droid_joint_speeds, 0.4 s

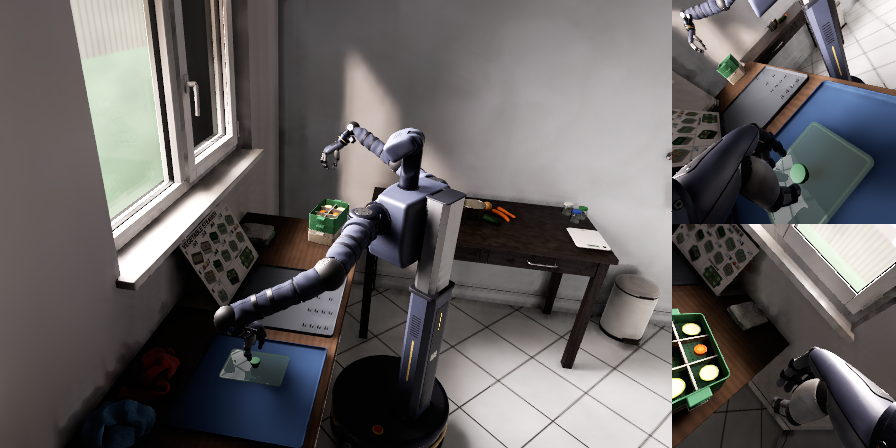R joints 88 32 -56 42 89 -84 -44, 706 -284 290, 0 0 -100, 61 79 0, 14, tips 15 32 125, 21 61 125, 4 61 126, -12 62 122, -28 63 109. L joints 89 117 -113 62 130 -94 -133, 100 679 75, 0 0 -100, -31 95 0, 27, tips 15 -17 124, 15 -76 125, 6 -43 74, -10 -40 66, -21 -39 59. Torso joints 679. Base. Camera -829 1375 1119, 59 -67 -45, -73 -68 5

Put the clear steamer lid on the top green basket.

[0.00, 0.00, 0.00, 0.00, 0.00, 0.00, 0.00, 0.86, 0.000, 0.000, 0.000, 0.000, 0.000, 0.000, 0.000, 0.000, 0.000, 0.000, 0.000, 0.000, 0.000, 0.000, 0.000, 0.17, -0.08, -0.35, -0.10, 0.05, 0.15, -0.14, 0.71, 0.000, 0.000, 0.000, 0.000, 0.000, 0.000, 0.000, 0.000, 0.000, 0.000, 0.000, 0.000, 0.000, 0.000, 0.000, 0.000, 0.000, 0.000, 0.000]
